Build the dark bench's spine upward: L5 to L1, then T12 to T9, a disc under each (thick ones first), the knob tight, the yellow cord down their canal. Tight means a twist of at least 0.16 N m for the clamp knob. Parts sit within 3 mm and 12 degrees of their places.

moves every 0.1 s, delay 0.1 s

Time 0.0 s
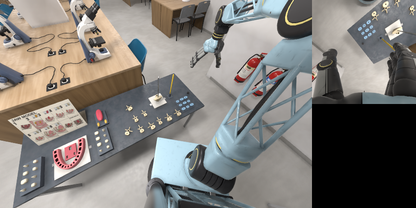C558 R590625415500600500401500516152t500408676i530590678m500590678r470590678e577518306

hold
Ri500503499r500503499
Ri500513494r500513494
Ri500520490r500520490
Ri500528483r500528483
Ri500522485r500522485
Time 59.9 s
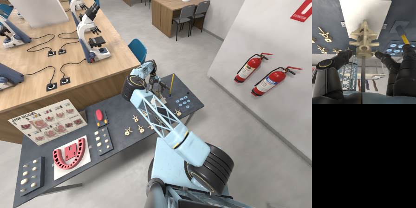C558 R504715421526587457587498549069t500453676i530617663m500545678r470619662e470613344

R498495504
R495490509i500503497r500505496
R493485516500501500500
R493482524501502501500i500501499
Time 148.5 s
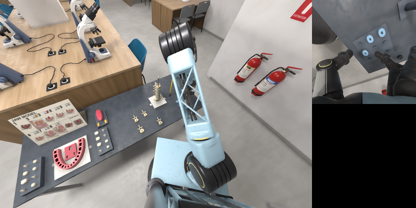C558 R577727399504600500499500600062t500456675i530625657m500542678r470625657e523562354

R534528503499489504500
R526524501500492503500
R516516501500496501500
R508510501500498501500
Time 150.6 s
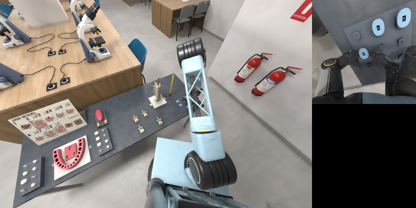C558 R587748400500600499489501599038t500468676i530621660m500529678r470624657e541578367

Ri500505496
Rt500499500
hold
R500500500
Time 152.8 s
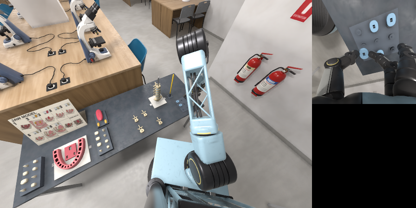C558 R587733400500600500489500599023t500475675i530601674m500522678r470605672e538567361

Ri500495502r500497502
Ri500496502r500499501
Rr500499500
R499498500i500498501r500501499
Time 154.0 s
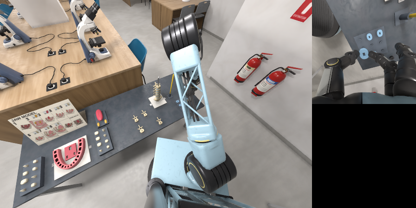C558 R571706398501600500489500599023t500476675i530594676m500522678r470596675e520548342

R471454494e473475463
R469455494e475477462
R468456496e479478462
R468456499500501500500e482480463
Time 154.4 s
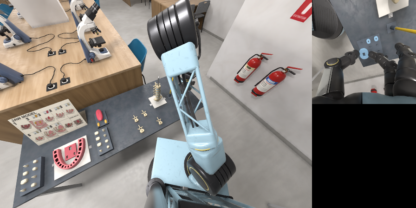C558 R557686395502600500489500599023t500476675i530594676m500522678r470595676e511537325

R466458503
R464460507499499500500
R464462513
R463463519499499500500e487498484
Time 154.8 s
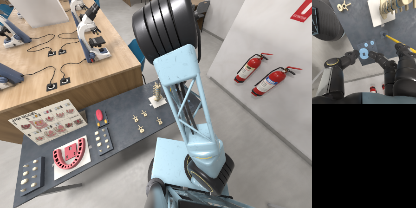C558 R542668398502600501489500599023t500476675i530594676m500522678r470595676e505531312

R461467524499498500500e486503491
R460471528500497501500e488505497
R459476530500496501500e488508504
R458482531500496501500e488512509
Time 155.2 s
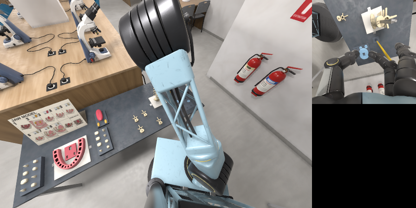C558 R523654411502600500485500599023t500476675i530594676m500522678r470595676e499533309

R457490527500495501500e488514510
R459497521500495501500e488513509
R469501513500496502500e491509506
R480504506500497501500
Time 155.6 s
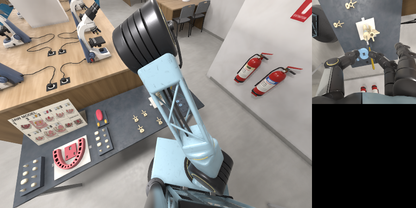C558 R508653418501600500479500598023t500476675i530594676m500522678r470595676e494538313

R490504502
R495502501
R498501500501500501500
hold
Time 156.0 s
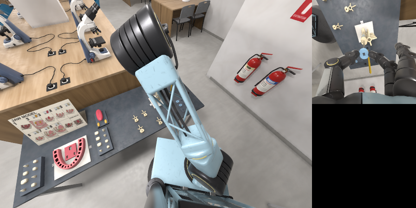C558 R505654419500600500478500597023t500476675i530594676m500522678r470595676e493539313

hold
hold
hold
R501502500500499500500
R501504500500499501500
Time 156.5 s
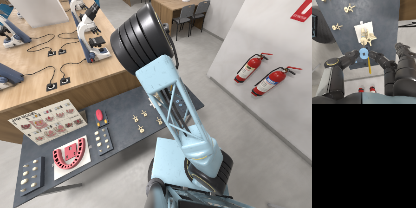C558 R505654419500600500477500597023t500476675i530594676m500522678r470595676e493539313

R501507500
R501508500
R500509499
R501509499
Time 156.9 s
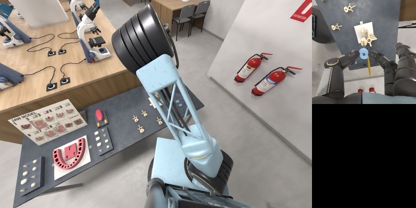C558 R505657419499600500477499597023t500476675i530594676m500522678r470595676e494540314

R501509500
R500509500
R500506500
R500502500
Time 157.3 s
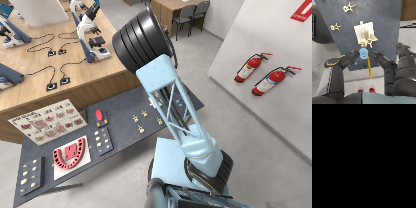C558 R505661419499600500477500597023t500476675i530594676m500522678r470595676e493541316

hold
hold
R500506500
R500513500
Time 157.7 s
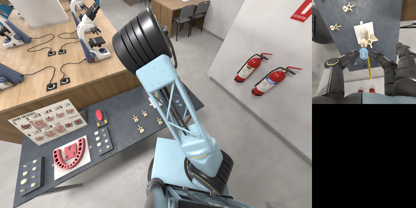C558 R505662419499600501477499597023t500476675i530594676m500522678r470595676e493541316

R501520500500499500500
R501525500e494511509
R500531500500499500500e493514511
R500533500e495514512
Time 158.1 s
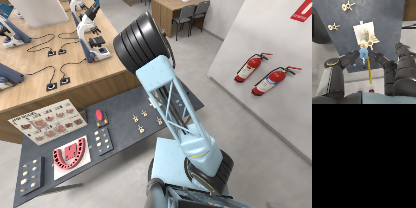C558 R505671419499600500476500597023t500476675i530594676m500522678r470595676e491546320

R501528500e496512511
R501520500500500501500e497509508
R501513499e499506506
R501508500
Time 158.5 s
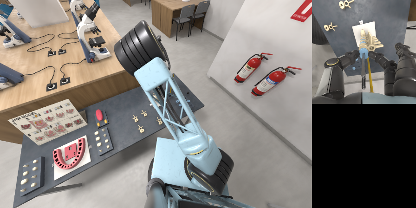C558 R506682419499600500475500597023t500476675i530594676m500522678r470595676e490550324

hold
R500500500
hold
hold
R501500500t500506498m500490497
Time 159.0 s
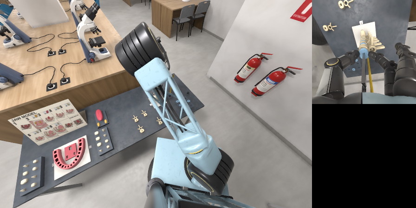C558 R505684419499600500475500597023t500476675i530594676m500522678r470595676e490551324

R500501500t500499500m500499500
R500501500m500501500
hold
Rt500499500
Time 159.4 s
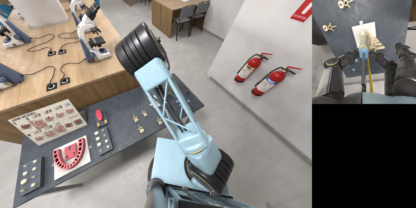C558 R505684419499600500475500597027t500474676i530594676m500524678r470595676e490551324

Rm500501500
Rt500495500i500502499m500505500r500502499
Rt500490500i500515492m500510500r500515492
Rt500490500i500517491m500510500r500517491
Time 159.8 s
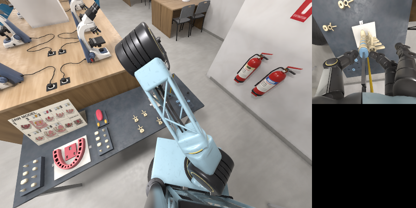C558 R505684419499600500475500597040t500468676i530602673m500531678r470603672e490551324

Ri500519488r500516490
Ri500516489r500515489
Ri500513490r500513490
R495498498t500497500m500503500r500509494
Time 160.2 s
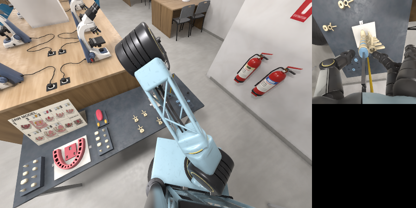C558 R505684419499600500475500597049t500463676i530622659m500535678r470621660e489551324

R489495497t500497500i500503497r500505496
R483492495500501499500i500503497
R478490492500502499500r500501499
R471488483501506498500i500505496r500501499
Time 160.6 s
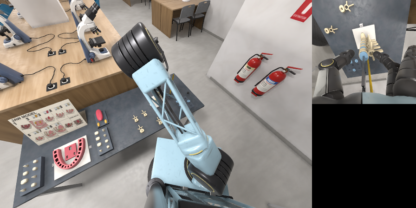C558 R499681417499600500477500597054t500460676i530621660m500538678r470624657e487549320

R466489472501511496500e475495464
R468496461501514496500i500502498e472496460
R473505456500515498500e476496461
R479513454500515499500
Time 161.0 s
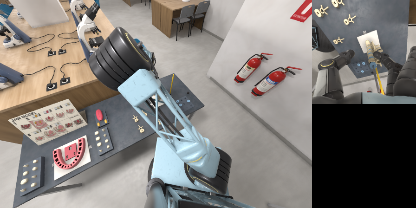C558 R484680399504600501499499600054t500460676i530625657m500538678r470624657e477547304

R482519453500516500500
R484525454500516500500e484502473
R487529456500515500500e483505476
R489531457500515501500e484507479
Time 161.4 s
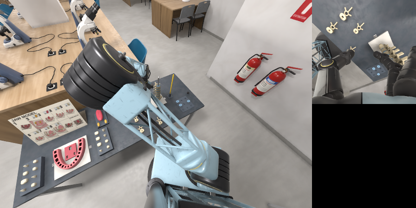C558 R478690382504600501520498598054t500460676i530625657m500538678r470625657e470547292

R490533457500516501500
R490535458500516501500
R489535460500516501500
R490536463500517500500e483515486
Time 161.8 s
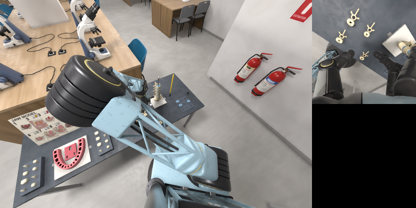C558 R473707362503600501546498589054t500460676i530625657m500538678r470625657e464551284

R492537464501518500500e481518487
R491538464501518501500e482518489
R492538464501518501500
R491537463500518500500
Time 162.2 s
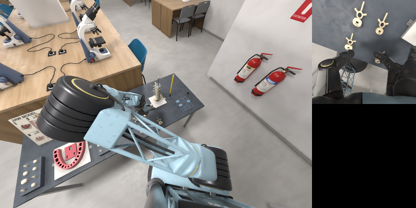C558 R470724346503600501569497572054t500460676i530625657m500538678r470625657e455560279

R491534462500517500500e486518488
R493529467501514501500e488515489
R495524473501511501500
R497517483500507501500
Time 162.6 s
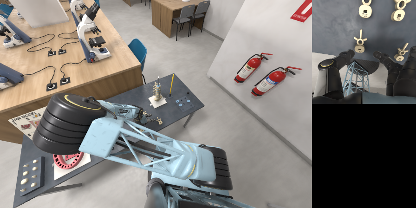C558 R467736333503600501582497557054t500460676i530625657m500538678r470625657e450567274

R499511491
R500505497500501500500
hold
R500500500
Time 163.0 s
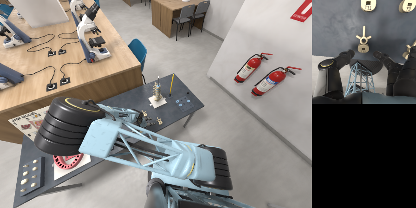C558 R467738332503600502583497555054t500460676i530625657m500538678r470625657e449569275

hold
hold
R500508500
R500516500
R500520500e493517508
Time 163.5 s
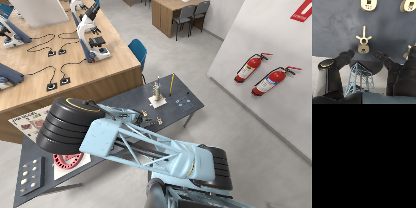C558 R467742331503600501583497556054t500460676i530625657m500538678r470625657e448571276

R499519500e493517506
R500516500e494514505
R500510500e496509503
R500505500
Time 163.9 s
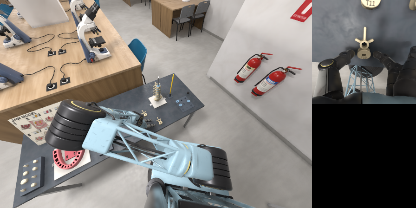C558 R467748331503600501583497556054t500460676i530625657m500538678r470625657e445577278

hold
hold
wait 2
R501499500t500503500m500496500
R501498500t500507500m500493500
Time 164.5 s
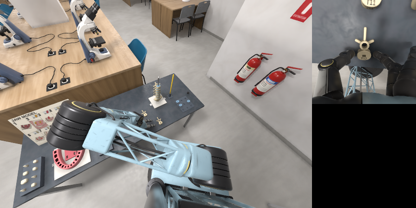C558 R467748332503600501583497556052t500461676i530625657m500536678r470625657e445578279

Rt500510500m500490500
Rt500511500m500489500
Rt500502500i500499501m500496499r500499501
Rt500505499i500495504m500490497r500495504
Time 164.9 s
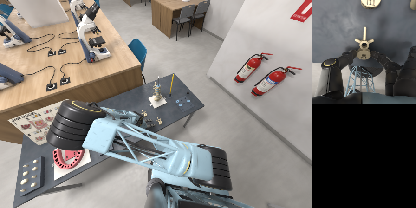C558 R467748332503600501583497556037t500468676i530624657m500529679r470624657e445577279

R501497499t500510497i500493506m500482494r500493506
R501492499t500513496i500492506m500480493r500492506
R500484500t500515495i500492506m500480493r500492506
R500478501t500515496i500492506r500492506
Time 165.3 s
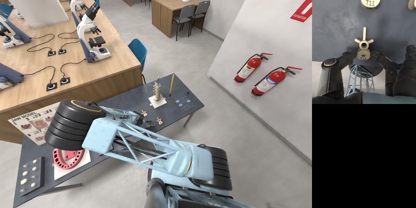C558 R467743332503600502583497556035t500469675i530615665m500527678r470615665e447574278

R500474501t500514496i500492505r500492505e509479489
R500474500i500492505r500492505e509480487
R500481500i500492505r500492505e507485491
R501489500500500500500i500492505r500492505e504492495
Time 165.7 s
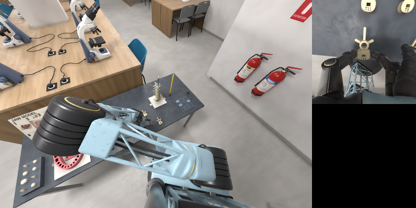C558 R466734332503600502583497555035t500469675i530606670m500527678r470606670e451565274

Ri500492505r500492505e501498497
Ri500493504r500491504
hold
hold
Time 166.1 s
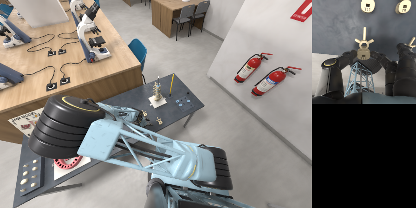C558 R467733332503600502583497556035t500469675i530598675m500527678r470596675e451565273

R503492507
R507483514501501501500
R512474520e512483504
R514468523501501500500e513481502
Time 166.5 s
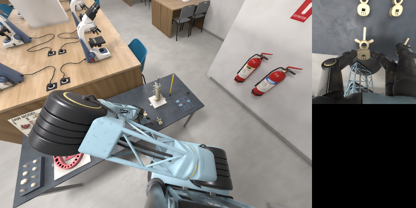C558 R469727337502600502584497555035t500469675i530597676m500527678r470595676e454560274

R514464526501501500500e514480501
R515463529501502501500e515481502
R516462530e515482502
R517461530501502500500e515483502
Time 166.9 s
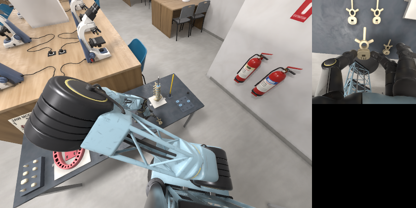C558 R476709351501600504585498553035t500469675i530597676m500527678r470595676e461551275

R516461530e514484502
R516461530501502500500e514486502
R516462531e513488503
R516462531501501500500e512489505
